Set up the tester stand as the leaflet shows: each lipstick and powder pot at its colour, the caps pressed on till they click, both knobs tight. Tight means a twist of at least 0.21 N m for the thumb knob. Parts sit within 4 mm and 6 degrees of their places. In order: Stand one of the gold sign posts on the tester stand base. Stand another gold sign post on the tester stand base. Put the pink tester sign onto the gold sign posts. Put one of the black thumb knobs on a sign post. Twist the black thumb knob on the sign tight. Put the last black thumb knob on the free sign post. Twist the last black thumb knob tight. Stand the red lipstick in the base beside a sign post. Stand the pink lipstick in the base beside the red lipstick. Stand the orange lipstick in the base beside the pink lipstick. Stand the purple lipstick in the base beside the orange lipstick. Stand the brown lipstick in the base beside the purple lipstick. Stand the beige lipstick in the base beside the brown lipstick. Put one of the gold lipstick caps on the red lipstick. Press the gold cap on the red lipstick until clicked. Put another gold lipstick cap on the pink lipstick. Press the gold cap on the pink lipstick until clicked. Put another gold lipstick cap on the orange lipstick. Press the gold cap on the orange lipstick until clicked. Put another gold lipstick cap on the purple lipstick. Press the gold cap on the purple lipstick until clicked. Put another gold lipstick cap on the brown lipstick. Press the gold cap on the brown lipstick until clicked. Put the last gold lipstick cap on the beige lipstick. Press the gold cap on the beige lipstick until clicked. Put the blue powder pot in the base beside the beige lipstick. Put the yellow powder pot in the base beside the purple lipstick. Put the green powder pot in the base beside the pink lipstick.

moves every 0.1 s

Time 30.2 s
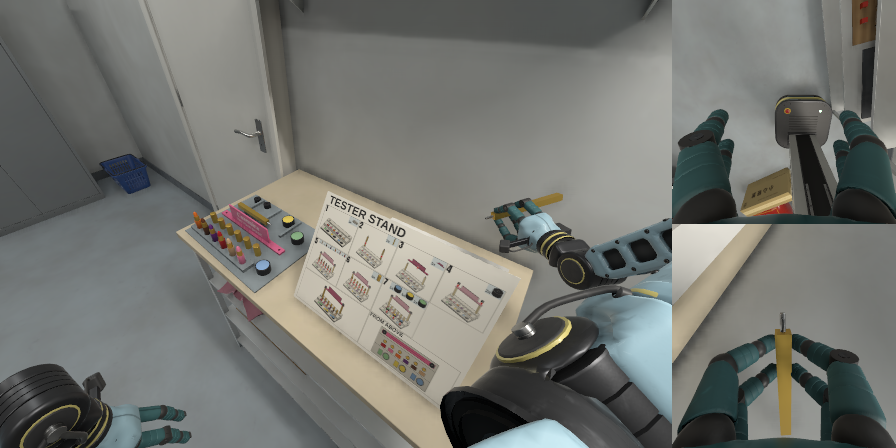C540 R605601380490519598478404517009t519487630i519512630m481512630r481487630e602525288 L422641273500600500581500559112t519566631i519434631m481434631r481566631e390590204 E464539

R507492490506501524500
R507493490505499524500
R506494490503498524500
R506496490501496525500
R506496490499495525500
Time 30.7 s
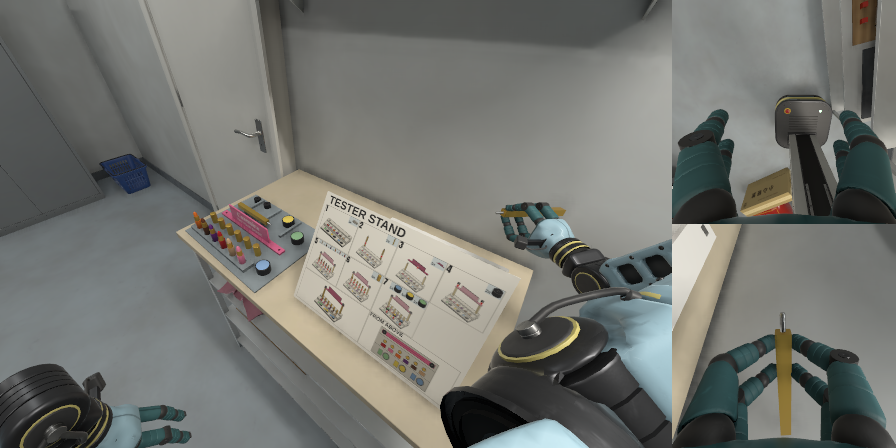C539 R608599377484509598513401511009t519487630i519512630m481512630r481487630e604527286 L422641273500600500581500559112t519566631i519434631m481434631r481566631e390590204 E464539

R505497490498494524500
R505498490496493523500
R504499490495492523500
R505500491494491522500
R504500491494490522500
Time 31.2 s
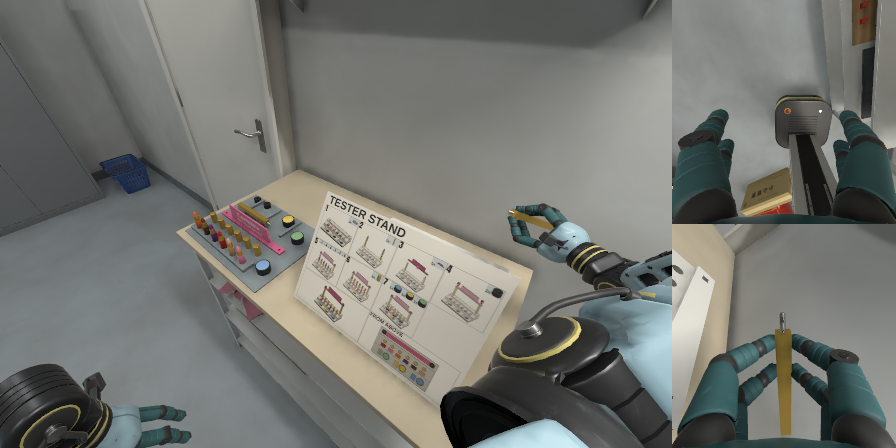C539 R610598373471507596543412520009t519487630i519512630m481512630r481487630e605529287 L422641273500600500581500559112t519566631i519434631m481434631r481566631e390590204 E464539

R503501491493489521500
R503502492493489521500
R503502492492489521500
R503502493492489521500
R502502493491489520500
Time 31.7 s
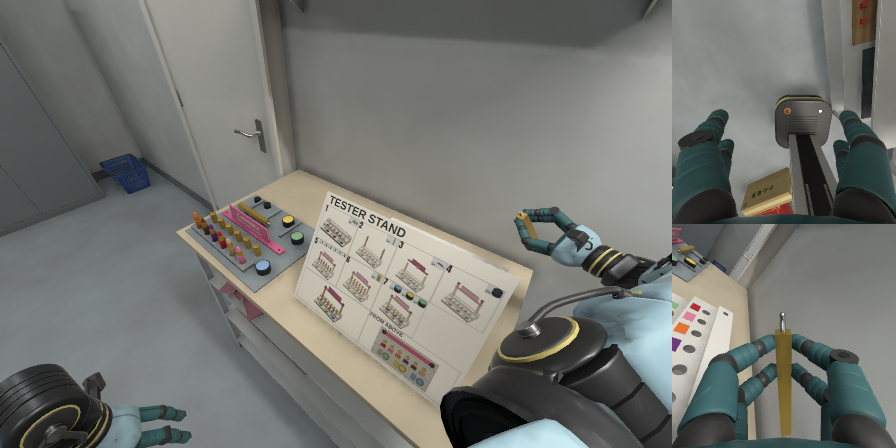C539 R611599370456506590562429535009t519487630i519512630m481512630r481487630e606533290 L422641273500600500581500559112t519566631i519434631m481434631r481566631e390590204 E464539

R501502494491489520500
R501502494490489520500
R501502495490489520500
R500503496489489519500
R499503497489489518500
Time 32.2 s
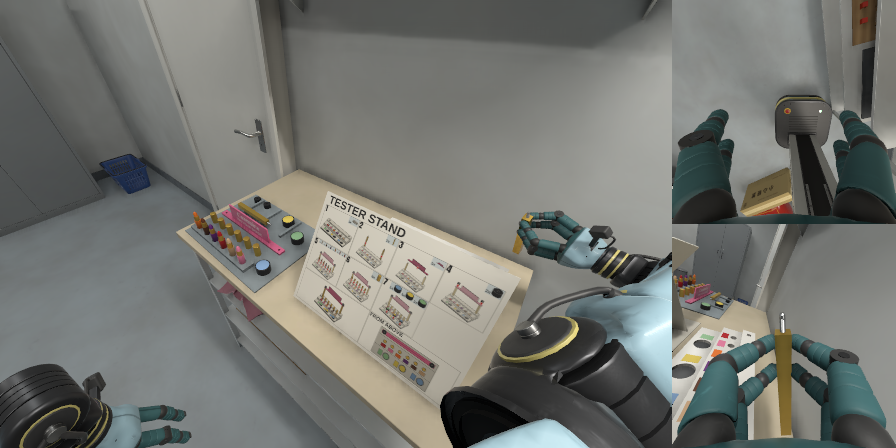C539 R611601368439503580571458556009t519487630i519512630m481512630r481487630e606540295 L422641273500600500581500559112t519566631i519434631m481434631r481566631e390590204 E464539

R498504498488489518500
R498504499487489518500
R497504500487489517500
R497503501487490515500
R497503501489491512500
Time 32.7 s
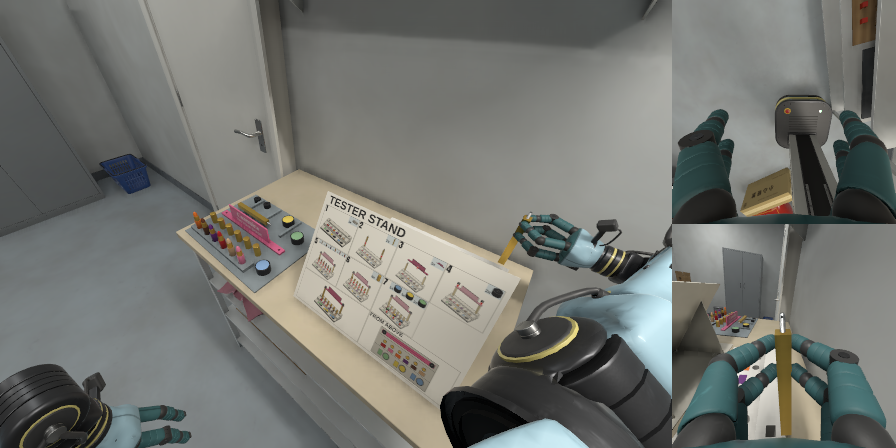C540 R610603368427500568568488573009t518487630i519512630m481512630r481487630e606548299 L422641273500600500581500559112t519566631i519434631m481434631r481566631e390590204 E464539

R497502501491493509500
hold
hold
R500499499499500501500
hold
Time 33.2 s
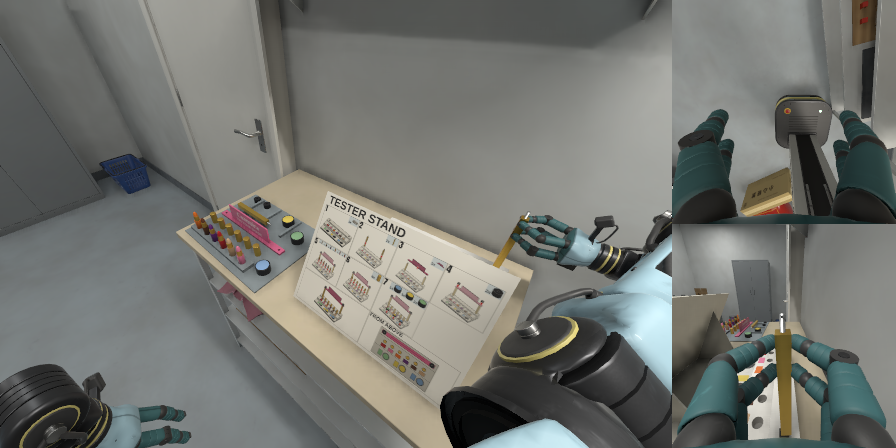C540 R609604369423500564564500577009t518487630i519512630m481512630r481487630e605552301 L422641273500600500581500559112t519566631i519434631m481434631r481566631e390590204 E464539

hold
hold
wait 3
R498499499499501499500
R497500499497502499500
R497501499
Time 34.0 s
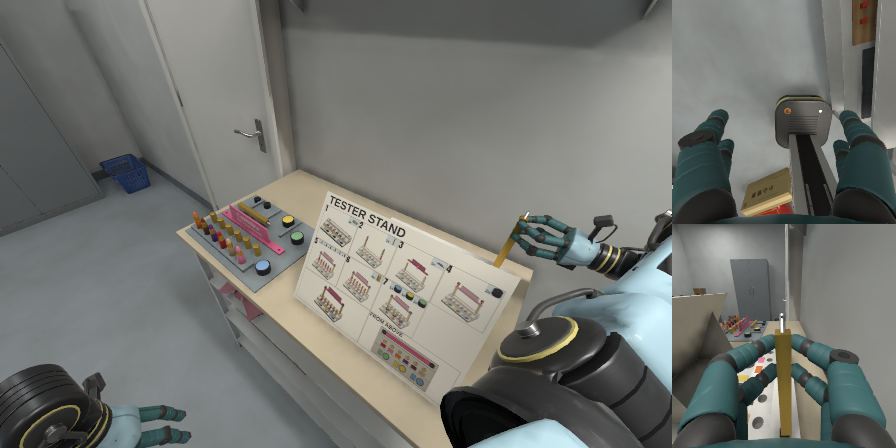C540 R609604369423501564564501577009t518487630i519512630m481512630r481487630e605551301 L422641273500600500581500559112t519566631i519434631m481434631r481566631e390590204 E464539

R499502498
R499507498
R500512499
R500516499
R500517499
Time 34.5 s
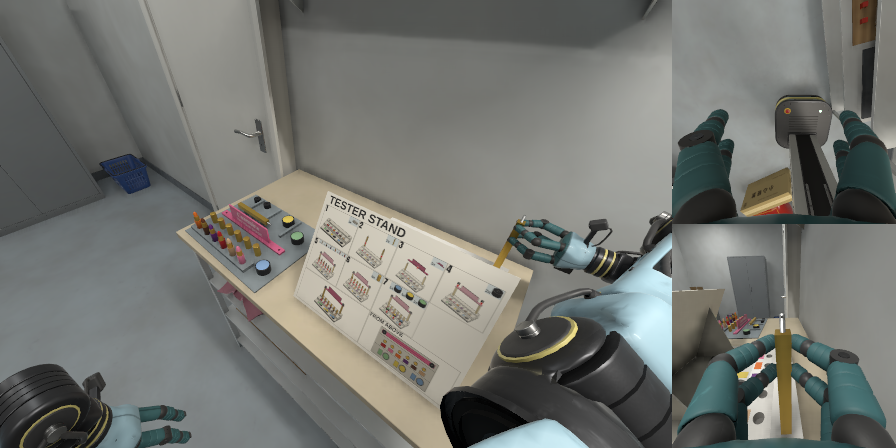C540 R609608369424502565565502576009t518487630i519512630m481512630r481488630e605553302 L422641273500600500581500559112t519566631i519434631m481434631r481566631e390590204 E464539

R499518499
R499517498
R499515498
R499511498
R500506499
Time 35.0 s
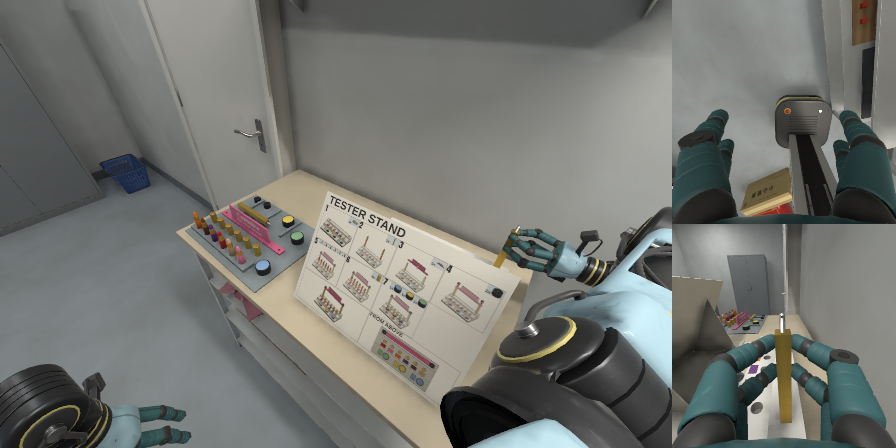C540 R609614369424502565565502576009t518487630i519512630m481512630r481487630e603560305 L422641273500600500581500559112t519566631i519434631m481434631r481566631e390590204 E464539

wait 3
Rt500521490i500466476m500466477r500534476
Rt500507497i500487494m500487494r500513494
Rt500499500i500501500m500501500r500499500
Rt500497500i500503500m500503500r500497500
Rt500495500i500505500m500505500r500496500
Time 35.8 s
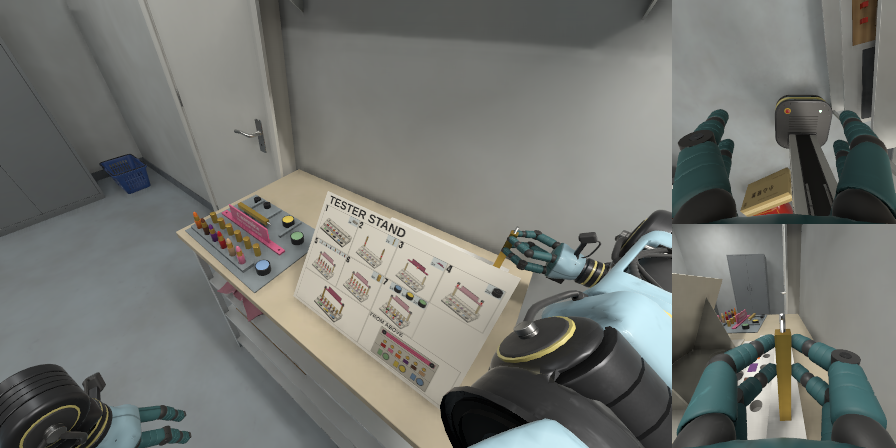C540 R609615369424502565565502576014t518484631i519514631m481515631r481485631e603561305 L422641273500600500581500559112t519566631i519434631m481434631r481566631e390590204 E464539

Rt500492500i500510500m500509500r500491500
hold
Ri500506500r500494500
Rm500502500r500498500
hold
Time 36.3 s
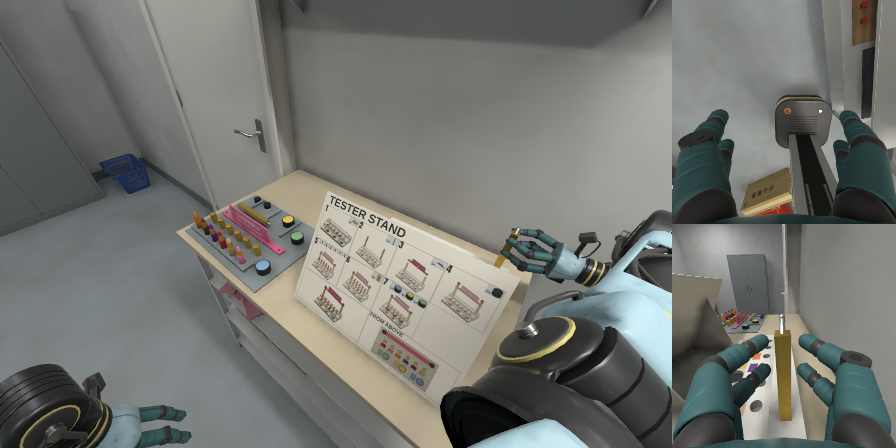C540 R609615369424502565565502576030t518477631i519523631m481523631r481477631e603561305 L422641273500600500581500559112t519566631i519434631m481434631r481566631e390590204 E464539

hold
R506499493t500502500i500497500m500497500r500503500
R512498488t500504500i500496500m500496500r500504500
R516496484m500496500r500504500
R516492485499501500500t500499500i500499500m500499500r500501500
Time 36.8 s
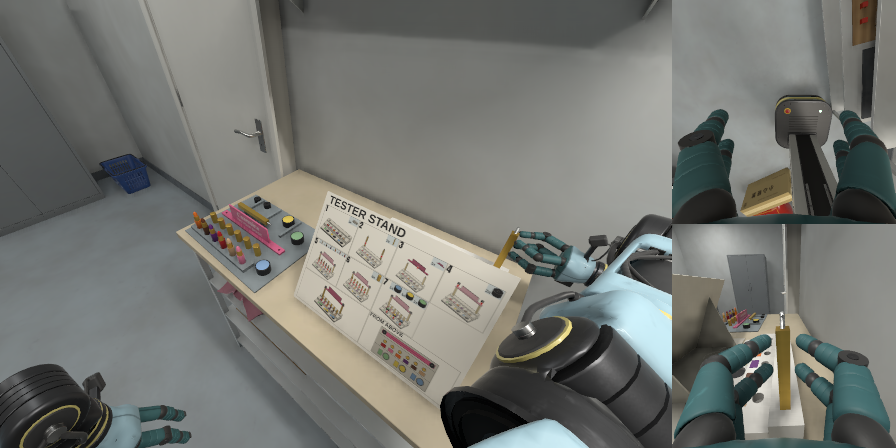C540 R613615366424503565565502576024t518480631i519520631m481520631r481480631e603562305 L422641273500600500581500559112t519566631i519434631m481434631r481566631e390590204 E464539

R513479487498503499500t500506498i500489497m500489497r500511497
R509464490497504498500t500502500i500499500m500499500r500501500
R505448493497505497500t500507499i500490497m500490497r500510497
R502437496497504497500t500499501i500504501m500504501r500496501
R500430499499501498500
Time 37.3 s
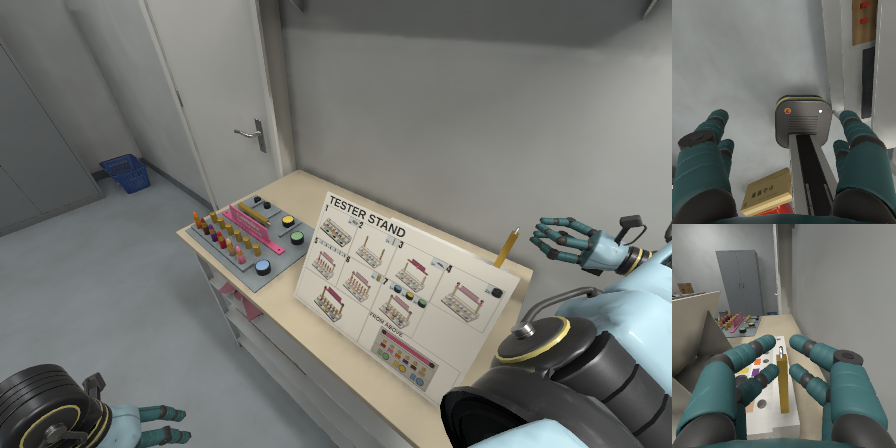C539 R616598363429507570570503571015t518484630i519514629m481514629r481486629e605545299 L422641273500600500581500559112t519566631i519434631m481434631r481566631e390590204 E464539

R498428502501498499500t500497501i500505502r500495502
R497430504502496500500m500503501
R495435504502496502500
R492446504503496503500
R490460502503496504500
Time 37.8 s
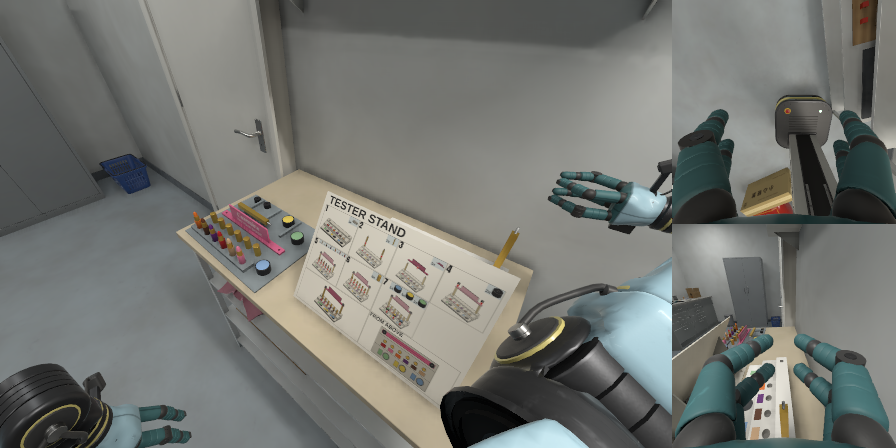C539 R614572365426505567567502574021t518481631i519518631m481519631r481482631e602528292 L422641273500600500581500559112t519566631i519434631m481434631r481566631e390590204 E464539

R492476501503497503500
hold
hold
hold
hold
hold
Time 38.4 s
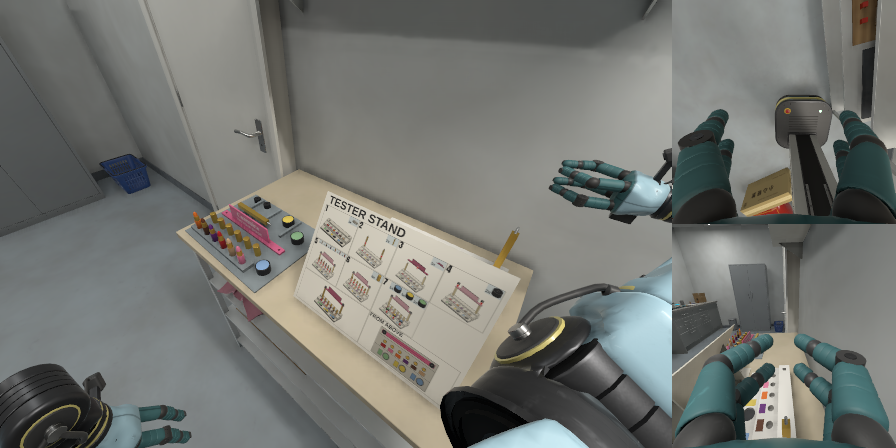C540 R613568366424502565565502576021t518481631i519518631m481519631r481482631e602526291 L422641273500600500581500559112t519566631i519434631m481434631r481566631e390590204 E464539

B505501502
B515503506
B526506510
B536509514
B545511518
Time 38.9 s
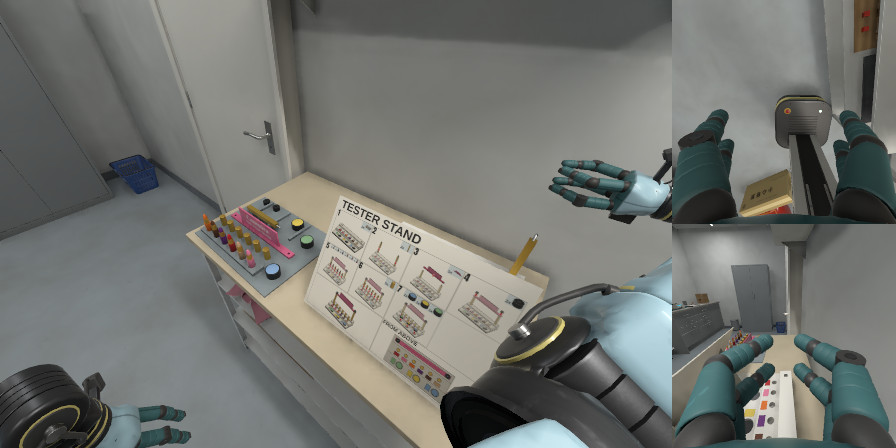C539 R612568366424502565565502576021t518481631i519518631m481519631r481482631e598526294 L422640274500600500581500559112t519566631i519434631m481434631r481566631e387590206 E464539

B552513521
R498499500 B557514523
B560515524
B561515525
B560515524
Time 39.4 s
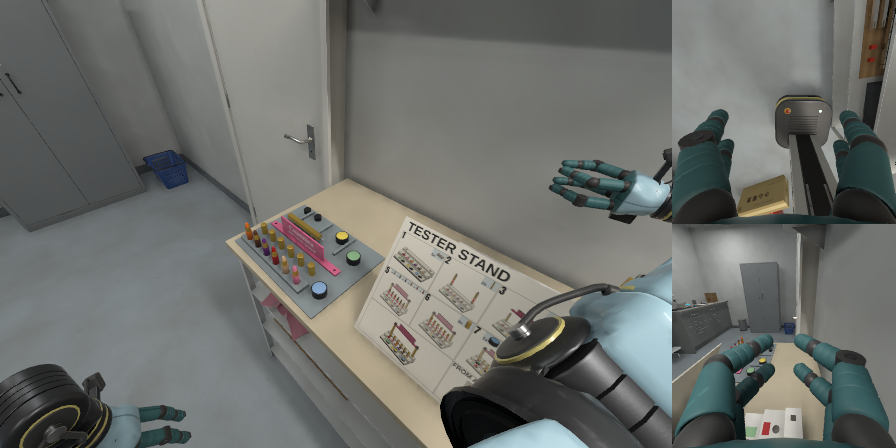C540 R613568366424502565565502576021t518481631i519518631m481519631r481482631e602526291 L422641273500600500581500559112t519566631i519434631m481434631r481566631e390590204 E464539

B557514523
B551513520
B544511518
B535509514
B526506510
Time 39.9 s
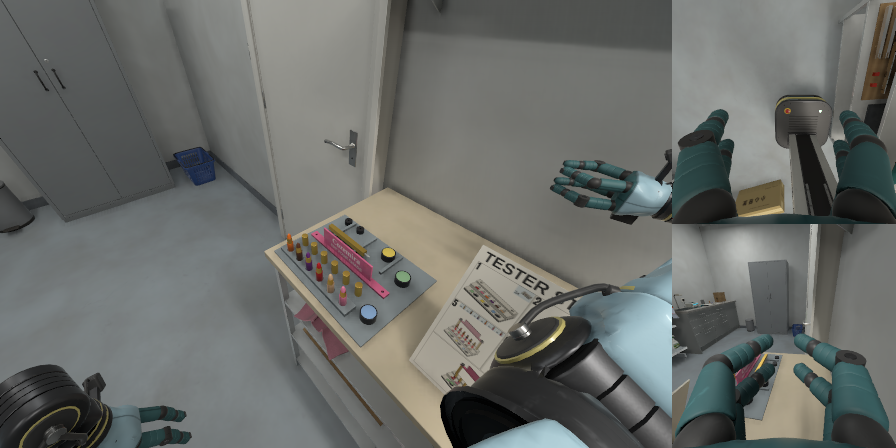C540 R613568365424502565565502576021t518481631i519518631m481519631r481482631e603526290 L423641273500600499581500559112t519566631i519434631m481434631r481566631e391590203 E464539

B515503506
B507501503
B510500502
B520499503
B533497505
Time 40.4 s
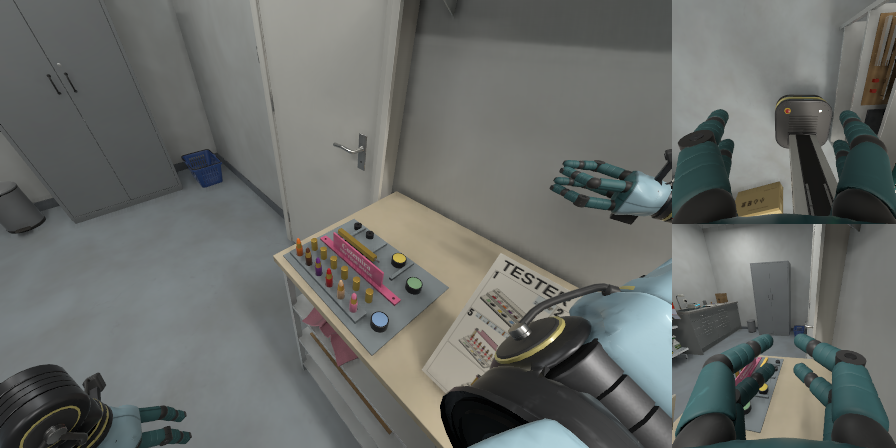C539 R613568366424501565565502576021t518481631i519518631m481519631r481482631e600527294 L422640274500600500581500559112t519566631i519434631m481434631r481566631e388590206 E464539

B544497508
B552497509
B556497510
B558496510
B557497510
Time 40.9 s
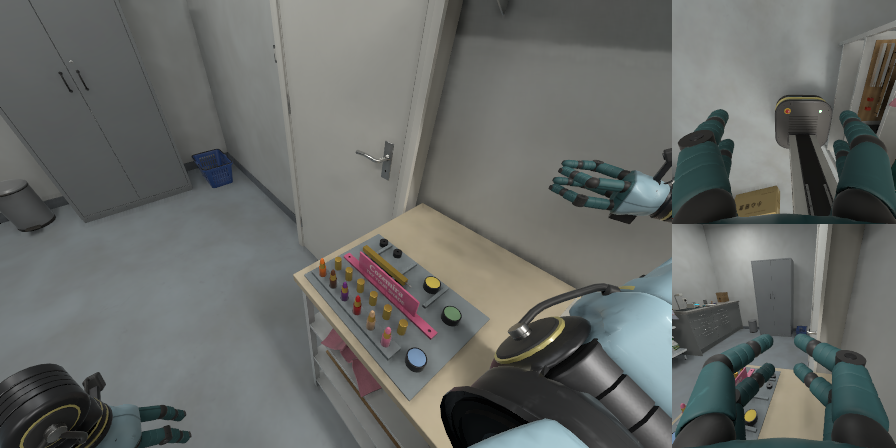C540 R613568366424502565565502576021t518481631i519518631m481519631r481482631e602526291 L422641273500600500581500559112t519566631i519434631m481434631r481566631e390590204 E464539

B553497509
B546497508
B536497506
B525499504
B513499502
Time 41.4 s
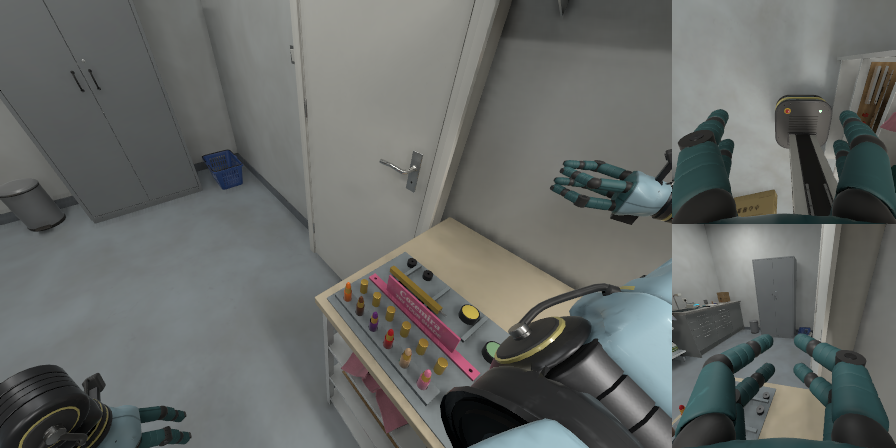C540 R613568365424503565565502576021t518481631i519518631m481519631r481482631e603526289 L423641272500600499581500559112t519566631i519434631m481434631r481566631e391590202 E464539

hold
hold
hold
hold
hold
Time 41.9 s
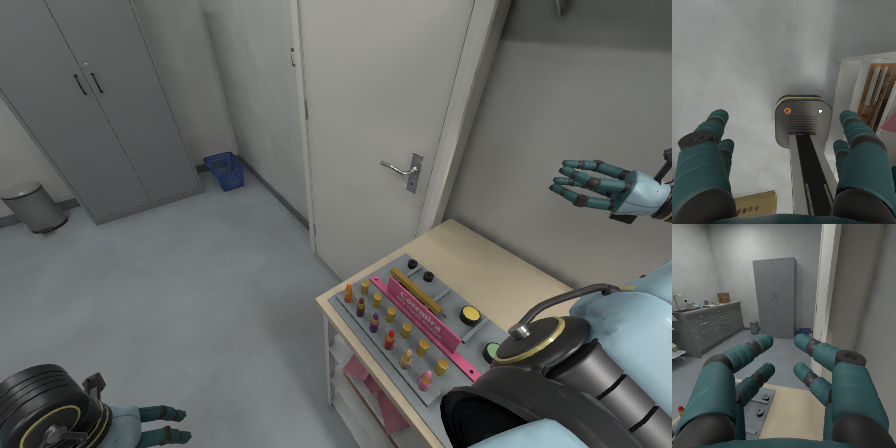C539 R613568366424502565565502576021t518481631i519518631m481519631r481482631e601526292 L422641274500600500581500559112t519566631i519434631m481434631r481566631e390590205 E464539

hold
hold
hold
R500499498 E496500
E478504
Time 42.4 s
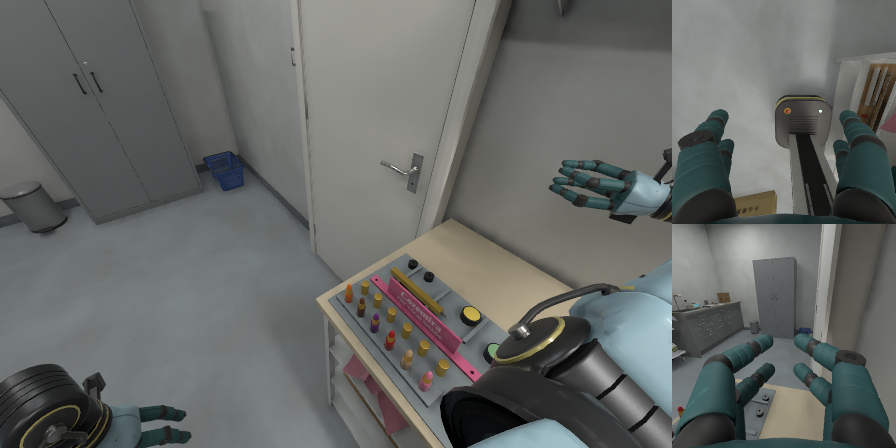C539 R613568366424502565565502576021t518481631i519518631m481519631r481482631e602526292 L422641273500600500581500559112t519566631i519434631m481434631r481566631e390590204 E464539

E447510
E411517
E383522
E369525
E373524
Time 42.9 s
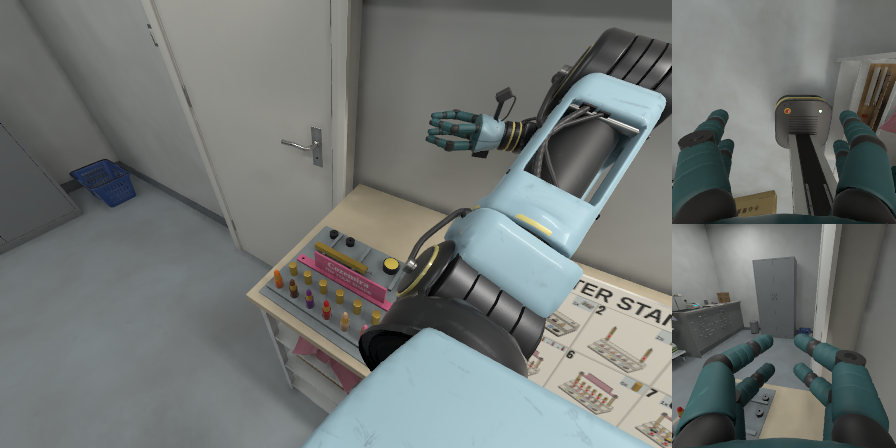C544 R545566401404502527527502596021t518481631i519518631m481519631r481482631e566525328 L411639237500600500549500587112t519566631i519434631m481434631r481566631e411588160 E439544

E393521
E427514
hold
hold
hold
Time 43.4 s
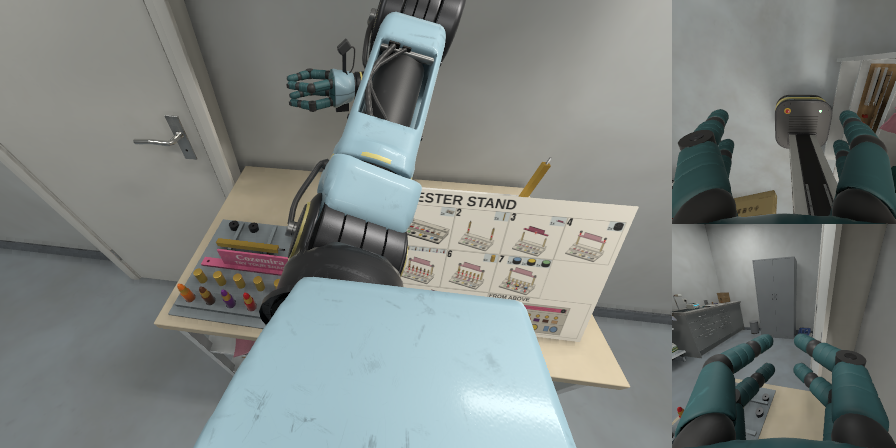C548 R477565405401502489489502599021t518481631i519518631m481519631r481482631e524523346 L415638203500600500512500599112t519566631i519434631m481434631r481566631e443587132 E417548

hold
hold
hold
R498497498503498500500
R494494498507497499500
R489491498513494498500
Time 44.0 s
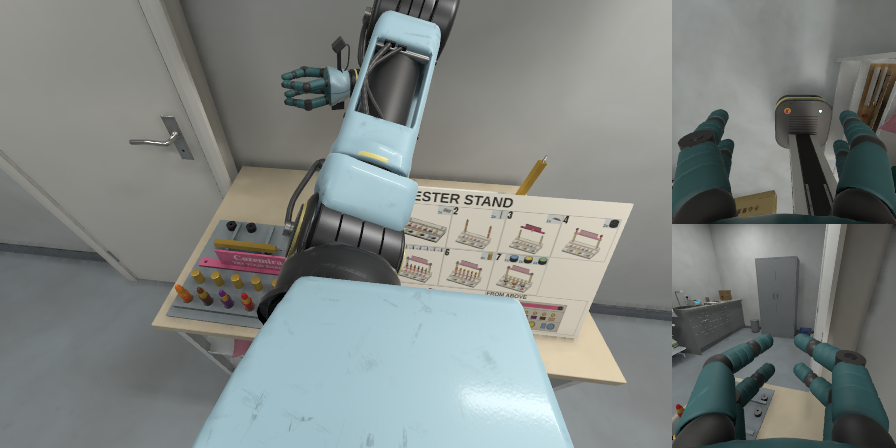C548 R475564405401503487487500599021t518481631i519518631m481519631r481482631e523523346 L415638202500600500511500599112t519566631i519434631m481434631r481566631e444587131 E417548

R485488497518492497500
R482486497521490497500
R481485496522489497500
R480486496523489497500
R481488496523489497500
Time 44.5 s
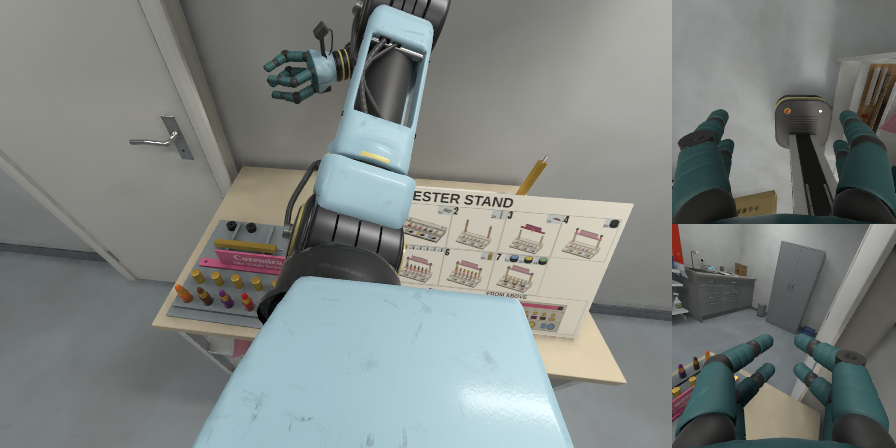C548 R467559403404514475472470591021t518481631i519518631m481519631r481482631e520522347 L415638202500600500511500599112t519566631i519434631m481434631r481566631e444587131 E417548

R482490496523488497500
R483493495522488496500
R484498494521487496500
R485501493521487495500
R486505492521486494500
